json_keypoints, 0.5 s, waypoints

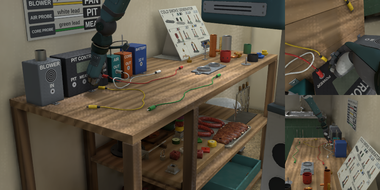R 662 218 840, 61 -38 -69, -24 75 -62, 0, tips 17 41 106, 19 52 108, 6 43 73. Base. Camera -511 832 1192, 78 -55 -30, -58 -81 -2
{"arm": {"points": [588.2, 263.0, 923.5, 664.2, 210.2, 846.4, 659.3, 225.1, 834.0], "thumb": [17.4, 41.2, 106.4], "index": [19.1, 52.5, 107.7], "middle": [6.1, 43.4, 72.6]}, "base": [0.0, 0.0, 0.000]}

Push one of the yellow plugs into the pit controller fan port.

{"arm": {"points": [545.2, 248.7, 935.6, 621.6, 196.5, 858.5, 616.6, 211.3, 846.1], "thumb": [20.4, 59.2, 93.4], "index": [23.1, 36.5, 95.7], "middle": [6.2, 43.4, 67.6]}}
